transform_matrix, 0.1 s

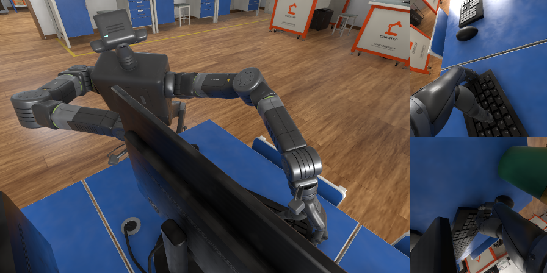R 491 267 65, 37 82 -43, -68 -7 -73, 0, tips 33 78 94, 30 112 120, 5 40 64, -10 38 59, -22 37 54. L 636 602 32, -1 -26 -96, -39 -89 25, 96, tips 15 12 123, 21 -104 125, 4 -106 125, -13 -106 122, -28 -105 102. Camera 939 358 603, -76 -3 -64, -7 100 4
right matrix: 0.634 -0.677 0.374 0.491 -0.563 -0.072 0.823 0.267 -0.531 -0.732 -0.427 0.065; gripper: 0.000; thumb: 0.033 0.078 0.094; index: 0.030 0.112 0.120; middle: 0.005 0.040 0.064; ring: -0.010 0.038 0.059; little: -0.022 0.037 0.054
left matrix: 0.922 -0.388 -0.012 0.636 -0.377 -0.888 -0.264 0.602 0.092 0.247 -0.965 0.032; gripper: 0.096; thumb: 0.015 0.012 0.123; index: 0.021 -0.104 0.125; middle: 0.004 -0.106 0.125; ring: -0.013 -0.106 0.122; little: -0.028 -0.105 0.102

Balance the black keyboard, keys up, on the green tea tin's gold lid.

right matrix: 0.635 -0.664 0.395 0.496 -0.555 -0.037 0.831 0.273 -0.537 -0.747 -0.392 0.069; index: 0.026 0.094 0.125; little: -0.022 0.037 0.055
left matrix: 0.922 -0.386 -0.019 0.636 -0.376 -0.885 -0.275 0.596 0.089 0.261 -0.961 0.034; gripper: 0.087; index: 0.020 -0.092 0.128; middle: 0.004 -0.097 0.126; ring: -0.012 -0.100 0.123
